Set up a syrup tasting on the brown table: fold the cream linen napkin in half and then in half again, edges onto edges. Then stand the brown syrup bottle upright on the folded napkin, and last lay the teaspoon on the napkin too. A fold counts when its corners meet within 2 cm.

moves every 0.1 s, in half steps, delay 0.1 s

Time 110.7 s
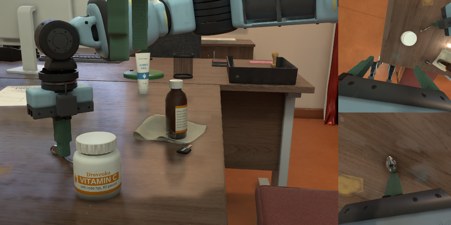C516 R451570424499600500583500556000e523501449 L489514373499600500512500599110e500472297

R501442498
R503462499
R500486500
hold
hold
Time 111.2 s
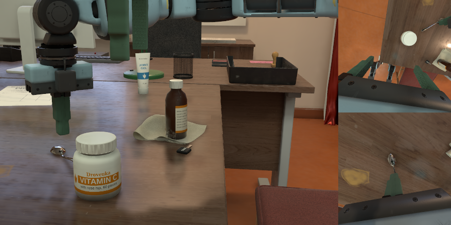C516 R451560423499600500583500556000e523495450 L489514373499600500512500599110e500472297

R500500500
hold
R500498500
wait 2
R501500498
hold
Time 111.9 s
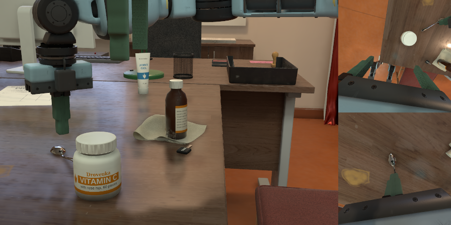C516 R451559423499600500583500556000e523495450 L489514373499600500512500599110e500472297

hold
R505506491500500500530
R509512482500502500500
R513514480
R512514481
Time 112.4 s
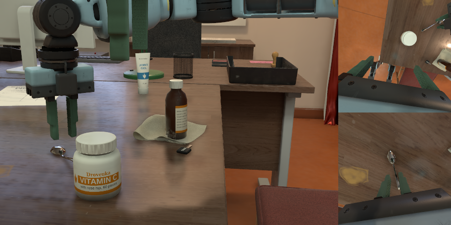C516 R452561421499600500584500555029e523495451 L489514373499600500512500599110e500472297

R510522485500502500500
R507530490
R503536495
R499536497
R500528500
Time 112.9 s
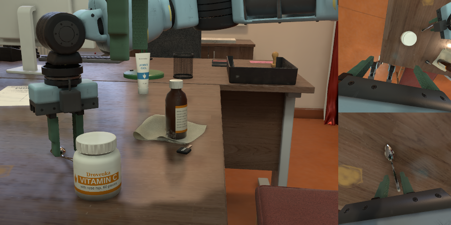C516 R454568418499600500584500554030e523499451 L489514373499600500512500599110e500472297

R500518500
R500510500
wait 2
R500504500
R500506500500500500497
hold
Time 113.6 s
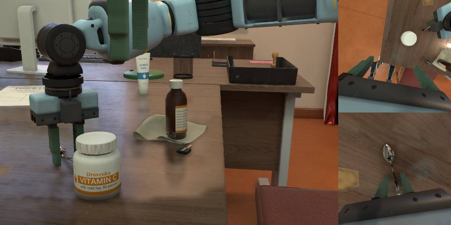C516 R454572418499600500584500554030e523501450 L489514373499600500512500599110e500472297

hold
R498506499500500500497
hold
R498506499500500500497
hold
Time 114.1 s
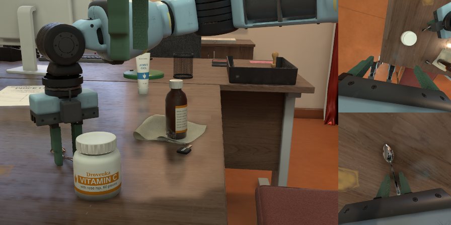C516 R454572418500600500584500554021e523501450 L489514373499600500512500599110e500472297

R500506500500500500497
hold
R500506500500500500497
hold
R500506500500500500497
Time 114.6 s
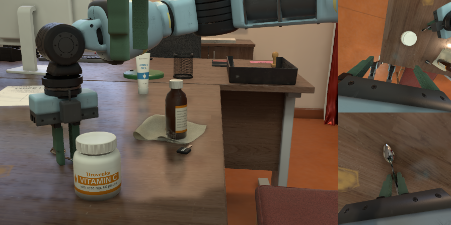C516 R454572418500600500584500554015e523501449 L489514373499600500512500599110e500472297

hold
R500506500500500500497
hold
R500506500500500500497
hold
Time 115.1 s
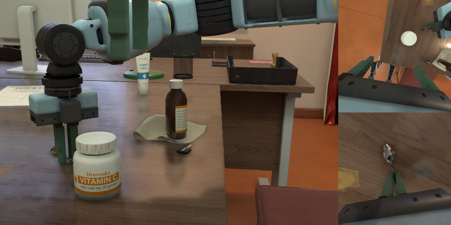C516 R454572418500600500584500554007e523501449 L489514373499600500512500599110e500472297

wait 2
R500498500
R500488500
R500472500e502478505
R500458500
R500452500
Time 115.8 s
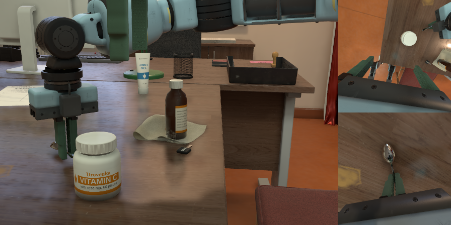C516 R454568418500600500584500554006e523499450 L489514373499600500512500599110e500472297

R500452500
R500470500
hold
hold
hold
R511496522495486502500
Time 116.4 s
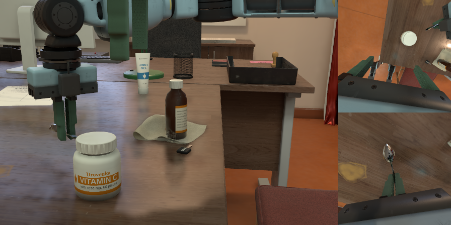C516 R454560418500600500584500554006e523495451 L489514373499600500512500599110e500472297

R523494543491472504500
R527492552488466505500
R526492550487466502500
R524494549487466502500e537498542
R528494551489466503500
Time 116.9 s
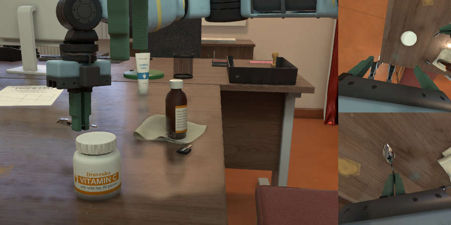C516 R460559428498600492569507572006e532496462 L489514373499600500512500599110e500472297

R528492551489466503500
R528490551487466502500
R528492551487466502500
R528492551489466503500
R528492551489466503500
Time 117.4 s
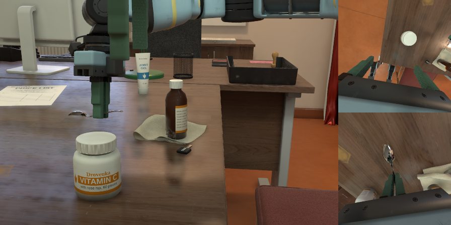C516 R467557441500598480542518589006e542496471 L489514373499600500512500599110e500472297

R526492550489466503500
R528492551488466501500
R528492551488466501500e520496510
R529494549489466503500e521494511
R531494545488466505500
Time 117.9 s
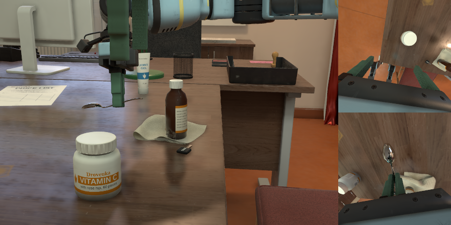C516 R475554455505595470512529595006e549497476 L489514373499600500512500599110e500472297

R532498542489466503500
R533500537489466503500
R541506535490468502500
R552510534490470502500
R565522523492472503500
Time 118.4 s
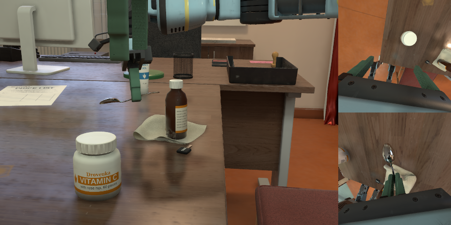C516 R484554467513592463481539590006e554498479 L489514373499600500512500599110e500472297

R573532511492476503500
R567538501492480503500
R556540496493482501500
R537540490
R517536489500496500500
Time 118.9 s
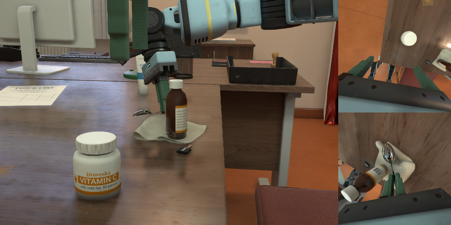C516 R501563469519589460462545581006e567501484 L489514373499600500512500599110e500472297

R505530491
R500520496500500500512e498498499
R500510500
hold
hold
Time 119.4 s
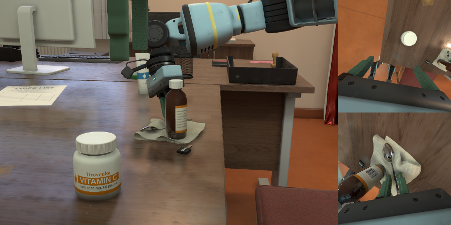C516 R504569467520589460460545580018e568502485 L489514373499600500512500599110e500472297

hold
R500502500
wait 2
R496486507
R493468517500500500503
R488452523504500502500
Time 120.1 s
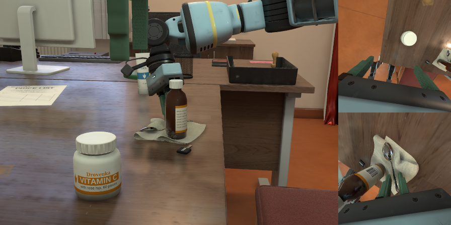C516 R503567469520589460460545580018e568501485 L489514373499600500512500599110e500472297

R485440528509500505503
R484430535514500507500
R482426538518500509503
R482424538518500509500
R481422540518500509504
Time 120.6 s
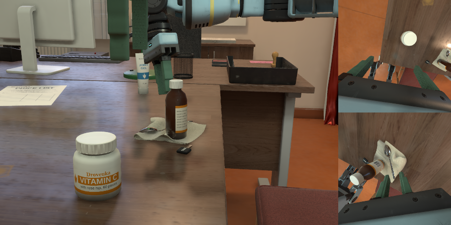C516 R499549477514594470458533584026e568497485 L489514373499600500512500599110e500472297

R481422540519500507500e490468497
R481426537519500507500
R488454523
R496486507504500502500
hold
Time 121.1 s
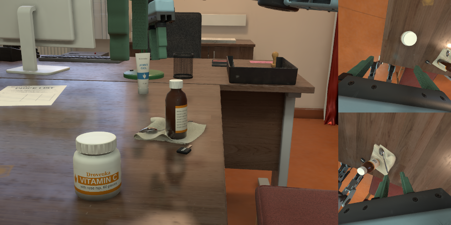C516 R495532486508598483456519588030e566490484 L489514373499600500512500599110e500472297

hold
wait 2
R513502471505500503512
R524504440511500506525
R530504430511500506500
R527504431511500506520
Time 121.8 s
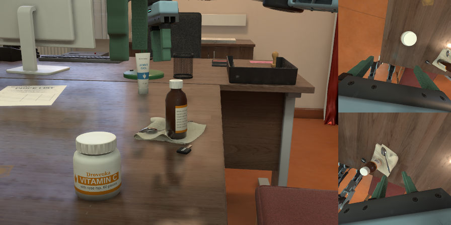C516 R497533480506599487456514589047e570490486 L489514373499600500512500599110e500472297

R527506431511500506500
R527504431511500506513
R528504429512500504500
R526504432509500505500
R516504461505500503500
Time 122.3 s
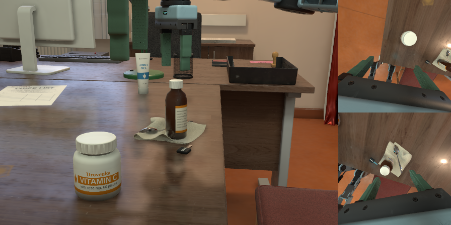C516 R505534460501600498455502589080e576491487 L489514373499600500512500599110e500472297

R506502489
hold
R498500499498500499500
R498504499498500499497
R492534498
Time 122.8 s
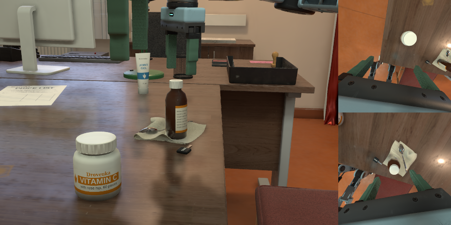C516 R507535455500600500455499590080e576491487 L489514373499600500512500599110e500472297

R484566496500500500497e491506500
R486582497
R493578501502500501496
R500566500
R500548500
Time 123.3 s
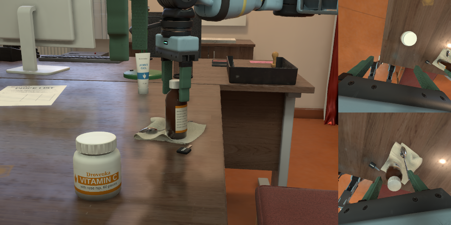C516 R505551455500600500455500590070e575494487 L489514373499600500512500599110e500472297

R500526500
R500508500
hold
R500500500500500500460
R500500500500500500460
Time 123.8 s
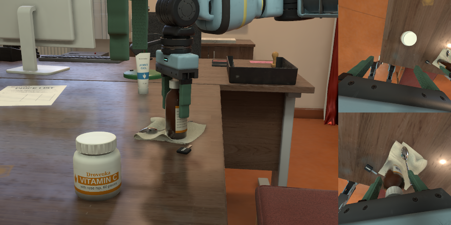C516 R505557455500600501455499589070e575496487 L489514373499600500512500599110e500472297

R500500500500500500460
R500500500500500500460
R500500500500500500490
R500500500500500500490
R500498500500500500490
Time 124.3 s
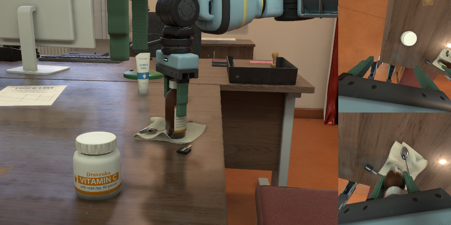C516 R505557455500600500455499589046e575496487 L489514373499600500512500599110e500472297

R500488500
R500474500
R500454500
R500440500
R501458498
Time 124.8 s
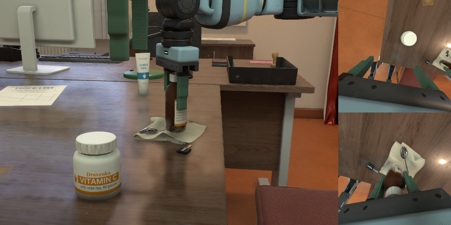C516 R505552455500600501455499589046e575495487 L489514373499600500512500599110e500472297

hold
R500500500
hold
R495498502
R461498509
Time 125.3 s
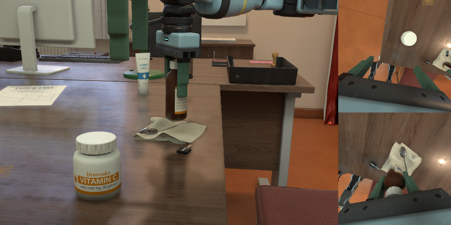C516 R505547455500600501455499589046e575494487 L489514373499600500512500599110e500472297

R424500517
R407500519e429496476
R406500521e427494471
R406498521499500502500e427496467
R406502521e424502460
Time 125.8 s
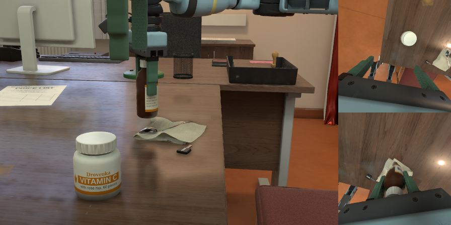C516 R486547459500600500455500589046e560493482 L489514373499600500512500599110e500472297

R406504521e420502454
R413510520e427502451
R441526514e450508463
R469542507
R489544503
